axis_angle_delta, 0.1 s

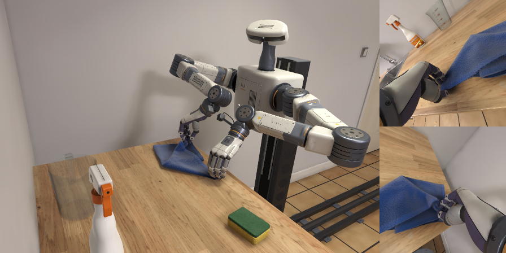R 470 81 55, 2 -2 -100, 77 -64 3, 0, tips 18 43 123, 21 60 125, 4 56 125, -12 53 121, -28 56 109. L 455 285 17, 11 4 -99, -94 -32 -12, 20, tips 15 -29 124, 21 -65 125, 4 -64 125, -13 -61 122, -27 -65 109. Camera 915 981 521, -41 -83 -38, -90 43 4

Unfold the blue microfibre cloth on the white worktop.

right position: 0.1 0.0 0.0; gripper: 0.0; thumb: -0.1 1.2 -0.5; index: -0.1 -0.9 -0.3; middle: 0.0 -0.4 -0.2; ring: 0.0 0.0 0.0; little: 0.0 0.0 0.0
left position: 0.5 0.2 -0.2; rotation: 0.88 -0.32 0.34 0.1; gripper: 1.4; thumb: 0.0 -0.3 0.0; index: 0.0 0.4 0.0; middle: 0.0 0.4 0.0; ring: 0.0 0.6 0.0; little: 0.0 0.5 0.0
